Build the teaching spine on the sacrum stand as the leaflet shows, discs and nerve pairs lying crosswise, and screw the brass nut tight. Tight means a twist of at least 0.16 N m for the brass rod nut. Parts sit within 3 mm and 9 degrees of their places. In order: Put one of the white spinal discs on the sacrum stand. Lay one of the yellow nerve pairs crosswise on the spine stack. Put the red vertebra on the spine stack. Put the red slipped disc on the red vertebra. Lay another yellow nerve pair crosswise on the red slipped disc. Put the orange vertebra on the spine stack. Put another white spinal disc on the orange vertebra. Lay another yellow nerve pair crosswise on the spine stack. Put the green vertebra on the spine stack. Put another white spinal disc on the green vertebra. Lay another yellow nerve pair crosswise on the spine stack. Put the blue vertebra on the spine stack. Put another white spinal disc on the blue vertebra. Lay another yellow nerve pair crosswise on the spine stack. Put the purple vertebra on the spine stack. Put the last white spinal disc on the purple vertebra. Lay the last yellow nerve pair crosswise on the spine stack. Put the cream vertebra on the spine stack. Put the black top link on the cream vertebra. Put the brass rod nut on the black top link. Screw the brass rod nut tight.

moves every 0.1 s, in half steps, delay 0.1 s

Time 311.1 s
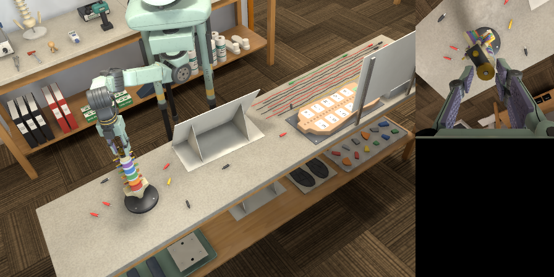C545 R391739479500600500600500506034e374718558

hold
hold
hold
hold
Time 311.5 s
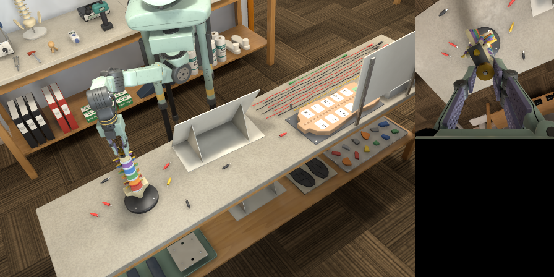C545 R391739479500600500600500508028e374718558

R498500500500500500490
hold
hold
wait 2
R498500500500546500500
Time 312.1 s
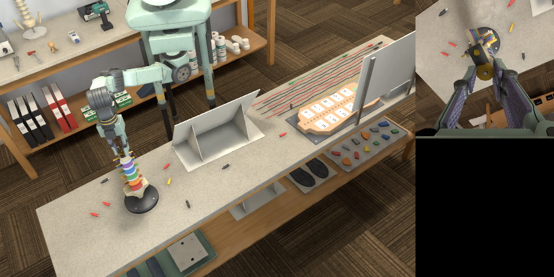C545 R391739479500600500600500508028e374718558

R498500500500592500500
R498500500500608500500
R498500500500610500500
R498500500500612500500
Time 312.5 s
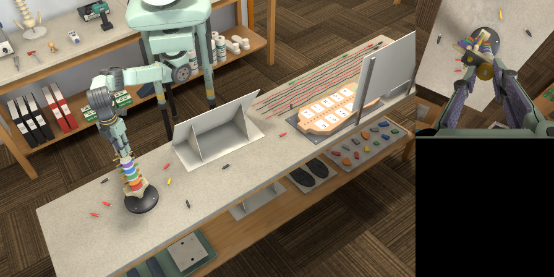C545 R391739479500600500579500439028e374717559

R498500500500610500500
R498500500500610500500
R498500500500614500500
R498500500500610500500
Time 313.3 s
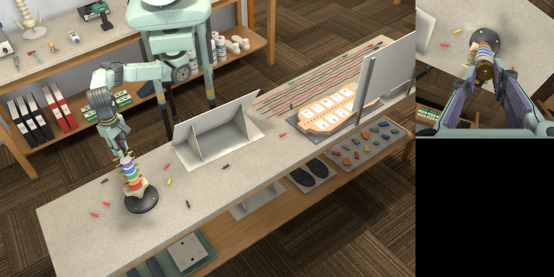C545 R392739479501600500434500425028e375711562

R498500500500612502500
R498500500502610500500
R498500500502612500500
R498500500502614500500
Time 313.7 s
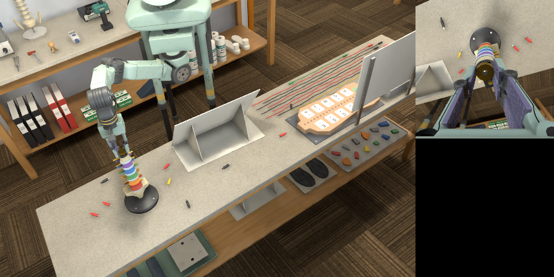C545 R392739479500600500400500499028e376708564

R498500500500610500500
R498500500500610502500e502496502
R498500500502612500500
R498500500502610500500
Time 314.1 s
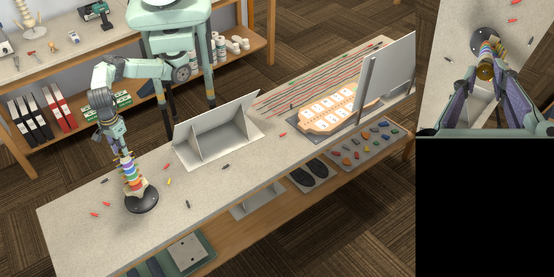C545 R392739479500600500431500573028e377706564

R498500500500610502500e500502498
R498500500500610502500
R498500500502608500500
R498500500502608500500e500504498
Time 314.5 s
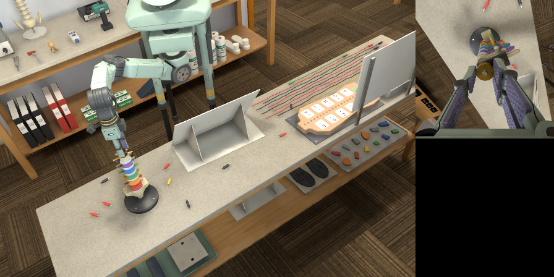C545 R392739479500600500505500600028e378705564

R498500500500612500500
R498500500500610500500
R498500500502602500500
R498500500502566500500
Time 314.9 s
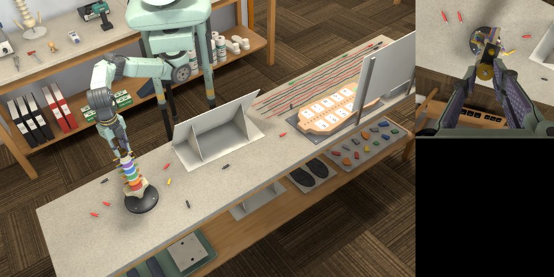C545 R391739479500600500576500565028e378704565

R498500500500524500500
hold
hold
R498500500500500500515
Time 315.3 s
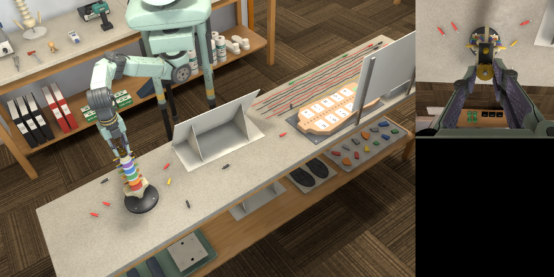C545 R391739479500600500583500556028e378703565

R498500500500500500510
hold
hold
R502500500500490500500
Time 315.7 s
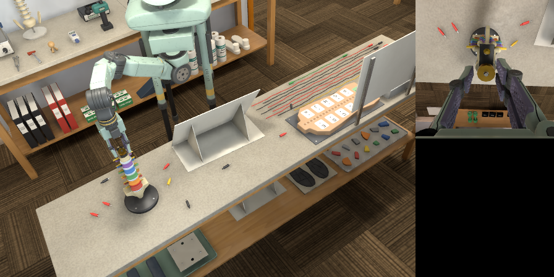C545 R391739479500600500583500556038e378703565

R502500500500450500500
R502500500500406500500
R500500500500388500500
R500500500500384500500
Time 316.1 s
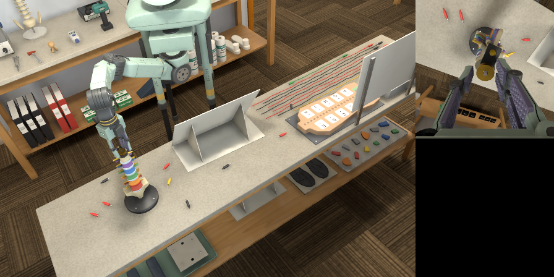C545 R391739479500600500539500592038e377706564

R500500500500380500500
R500500502500380500500
R502500500498384500500
R500500500498380500500
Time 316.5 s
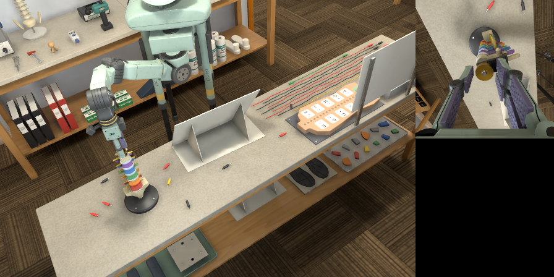C545 R391739479500600500452500588038e376709563

R500500502500382500500
R500502502500380500500
R500502500500382500500
R500500500500380500500
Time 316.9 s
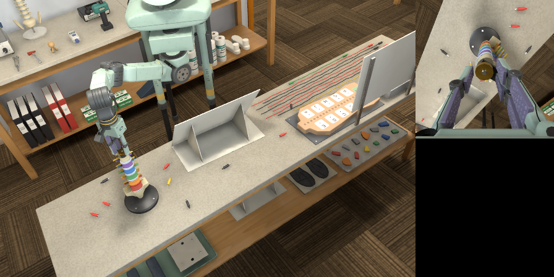C545 R391739480500600500402500519038e375713561

R500500500498380500500
R500500502498382500500
R498500500500384502500
R500500500500382502500
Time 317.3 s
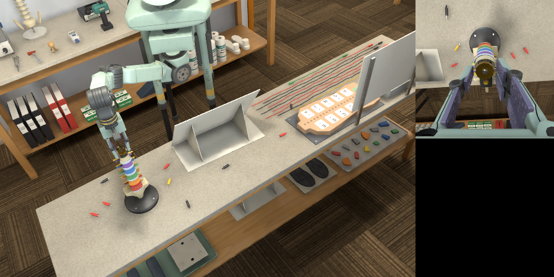C545 R391739480500600500423500436038e374715560

R500500500500380500500
R500500500500382500500
R498500498500380500500e502498500
R500500498500380500500
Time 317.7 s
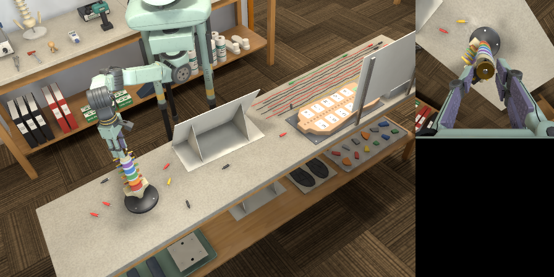C545 R391739480500600500502500400038e374716560

R500500500500384500500
R500502500500384500500
R500500498500382500500e503494504
R500500498500380500500
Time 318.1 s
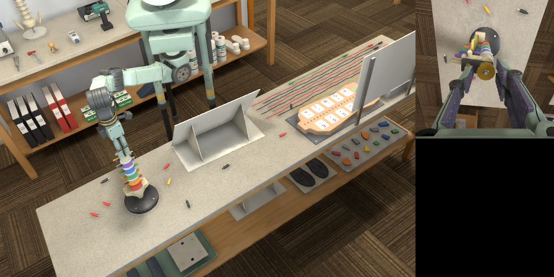C545 R391740479500600500579500438038e374717559

R500498500498384500500
R500500500498392500483
R500500500500430500500
R500500500500476500500
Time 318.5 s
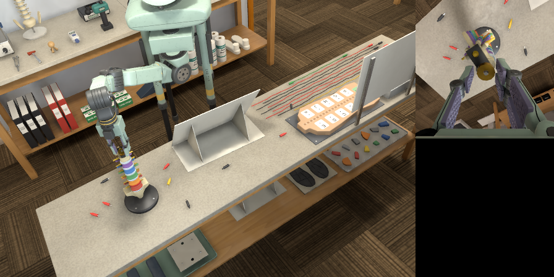C545 R391739479501600500600499506031e374718559

hold
hold
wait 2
R498500500500502502490
hold
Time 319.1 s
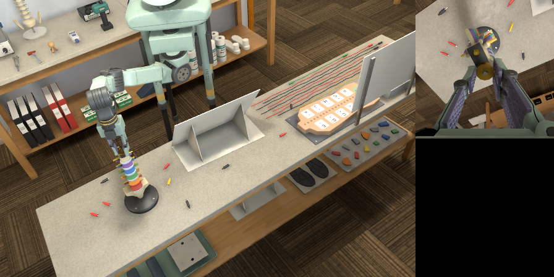C545 R391739479500600500600500509028e374718559

hold
hold
hold
R496500503502546500500
R496500503502592500500
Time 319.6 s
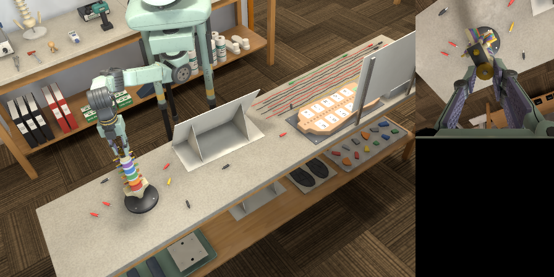C545 R391739479500600500600500505027e374718559

R496500503500612500500
R496500503500614500500
R498500502502612500500
R498500502502612500500e502482510
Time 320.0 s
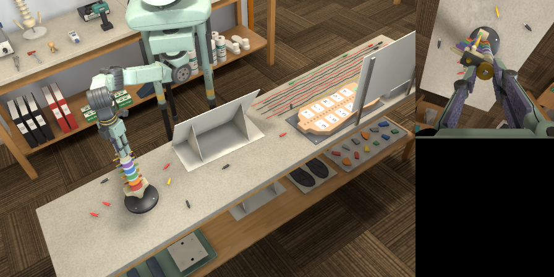C545 R391739479500600500573499431027e374716560

R498500502500612500500
R498500502500614502500
R498500502502612500500
R498500502502612500500
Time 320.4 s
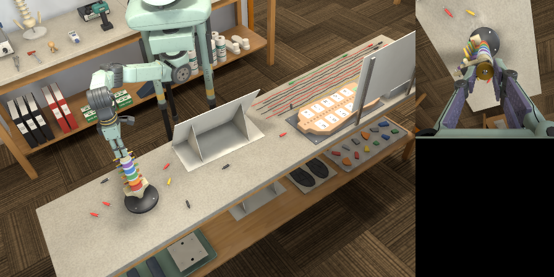C545 R391739479500600500499500400027e374712562

R498500502502612500500
R500500502500612500500
R500500500500612500500
R500500500502612500500
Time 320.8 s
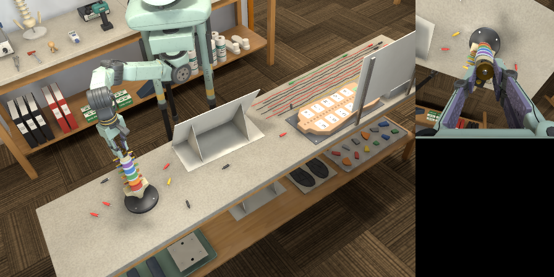C545 R391739480500600499426500433027e375709563

R500500500502610500500
R500500500500612500500
R498500500500608500500
R498500498502608500500e504498499
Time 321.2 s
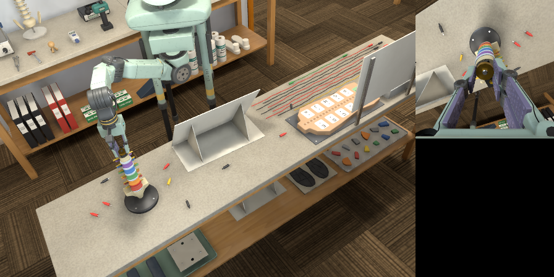C545 R392739480500600500400500510027e377706565

R498500498502608500500
R498500498500610500500e502502498
R498500498500612502500e500504498
R498500498500610502500
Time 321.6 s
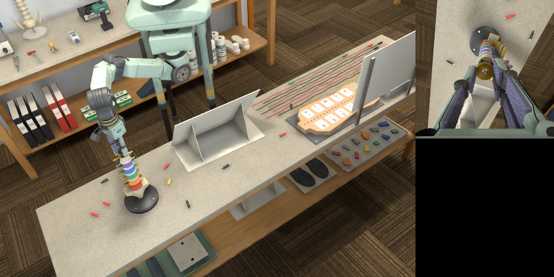C545 R392740479500600500439500579027e377706564

R498500498500610500500e500498500
R496500499500610500500e500504498
R496500501500612500500
R496500501500610500500e498502498
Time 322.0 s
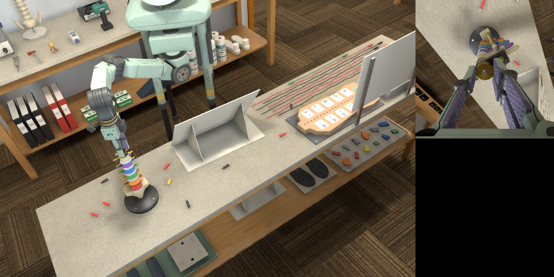C545 R392740479500600500517500599027e377705565

R496500501502608500500
R496500501502602500500
R496500501502562502500
R496500501502524502500
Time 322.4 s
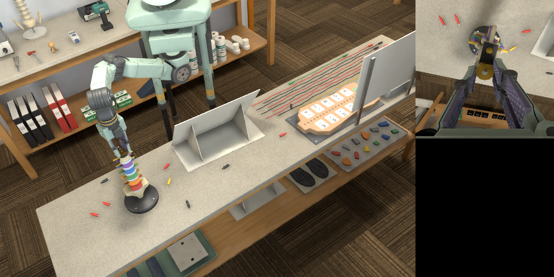C545 R392740479500600500580500560027e378705565

hold
R496500501500500500500
R496500501500500500514
R496500501500500500510
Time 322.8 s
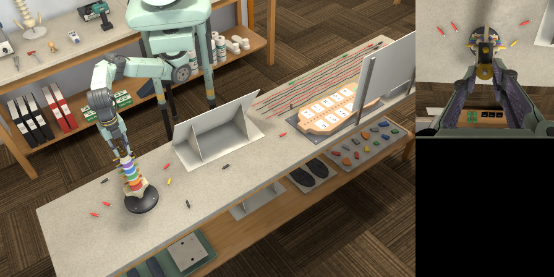C545 R392740479500600500583500556027e378704564

hold
hold
R502500502500490500500
R502500502500450500500
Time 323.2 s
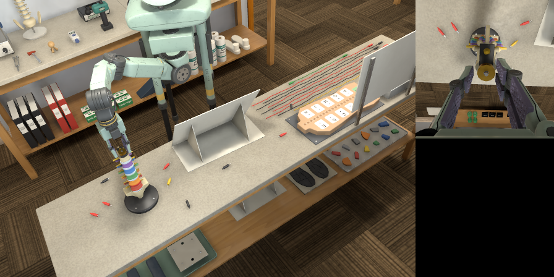C545 R391740479500600500582500557037e378705565

R500500500500406500500
R500500500500388500500
R502500500500382500500
R502500500498382500500
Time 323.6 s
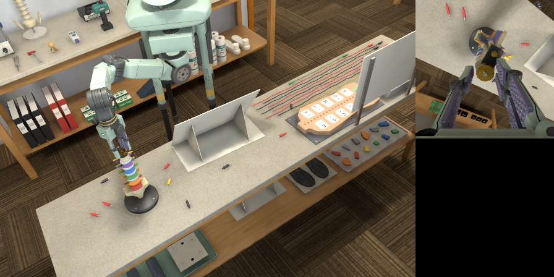C545 R391740479500600501527499596037e376708563

R500500500498384500500
R498500502500384500500
R500500502500382500500
R502502500500382500500
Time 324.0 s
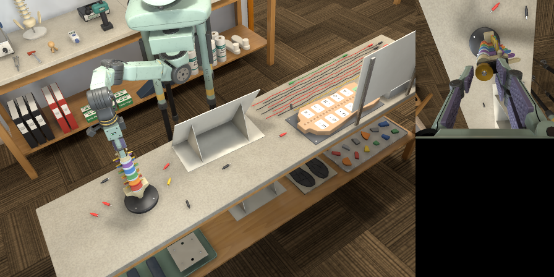C545 R391739480500600500443500582037e375711562

R500500500500380500500
R500500500500382500500
R500500500498384500500
R500500500498382500500
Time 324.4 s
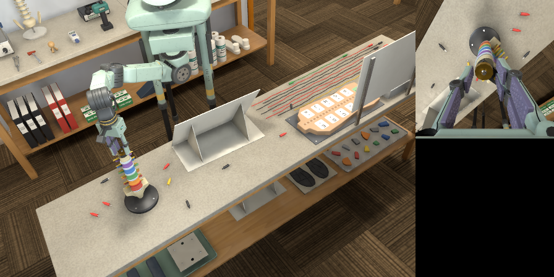C545 R391740479500600500400500508037e374714561

R498500502500382500500
R500502500500382500500
R500500500500384500500
R500500500500384502500
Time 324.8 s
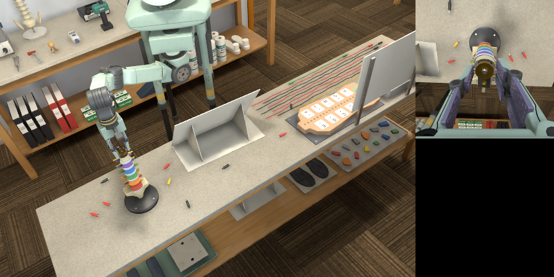C545 R391740480500600500431500427037e374717560

R500500500498382500500e498498502
R500500500500384500500
R498500500500384500500
R500500498500382500500
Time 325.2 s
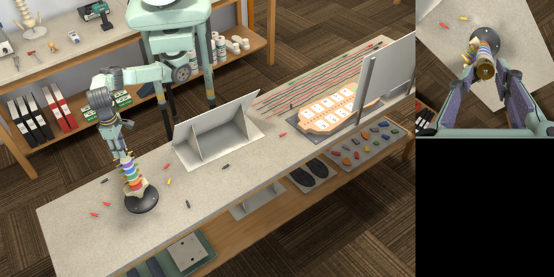C545 R391739480500600500512500401037e374717559

R500500498500382500500e502492502
R500500498500382500500
R500500500498382500500
R500502498498382500500
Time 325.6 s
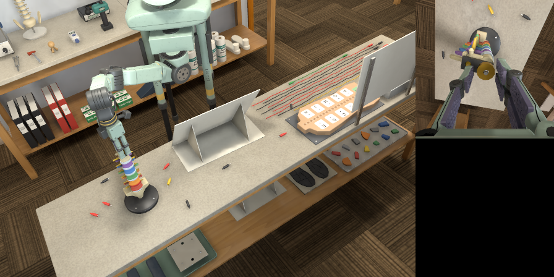C545 R391740479500600500584500446037e374717559

R500500500500388500484
R500498500500432500500
R500500500
hold
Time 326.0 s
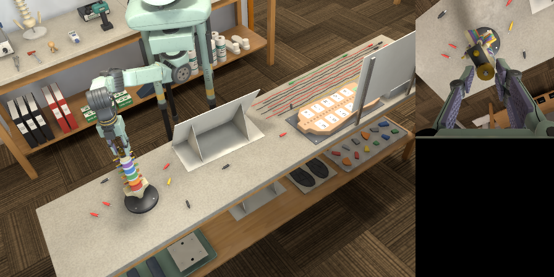C545 R391739479501600500600499508031e374718559

hold
hold
hold
R498500498500500502490
hold
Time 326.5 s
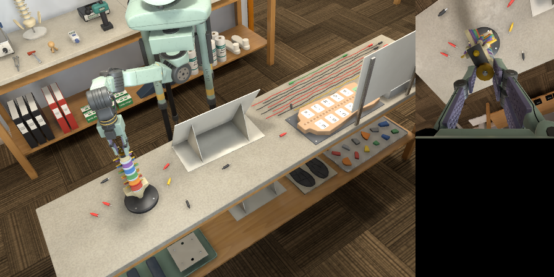C545 R391739479501600500600499508028e374718558

R498500498500502500500
hold
hold
hold
hold
